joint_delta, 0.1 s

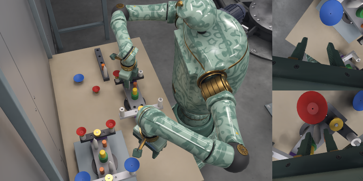R joints 97 15 -85 109 -129 116 87, 390 -3 112, 1 0 -100, -52 -85 -1, 30. L joints 155 78 -121 109 -126 140 -165, 380 426 263, 0 0 -100, 61 -79 0, 50. Torso joints 304. Base. Camera 503 857 1223, -10 -59 -80, -99 16 1

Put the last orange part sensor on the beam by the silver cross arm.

R500500500498501500499500
